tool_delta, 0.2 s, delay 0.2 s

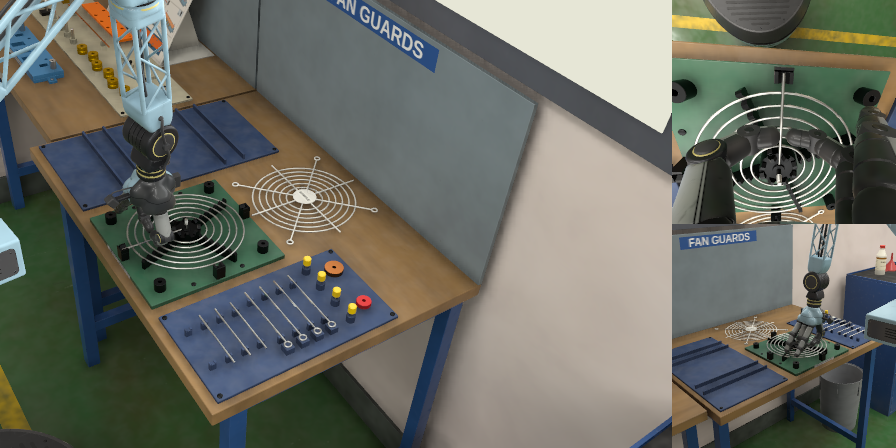R -292 1120 1291, -5 100 8, -59 -10 80, 7, tips 0 -17 159, 30 105 172, 0 13 160, -30 103 172. Camera 1164, 7 63 77, 99 -11 0

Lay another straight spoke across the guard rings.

R503451431497497531510t500495499i500513490m500506499r500521485
